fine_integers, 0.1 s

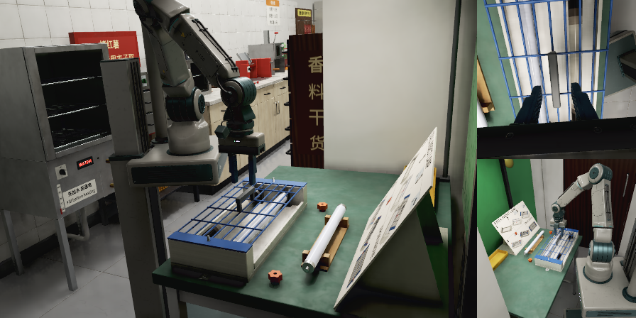R 274 -371 141, -1 0 -100, -93 36 1, 40. Base. Camera 360 -1363 485, -9 96 -28, 99 8 -7
27360,-37142,14067,17764,-25780,-25,3954,0,0,0

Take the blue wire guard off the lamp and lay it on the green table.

27540,-37181,11907,17767,-25776,-23,3154,-1,-3,-2
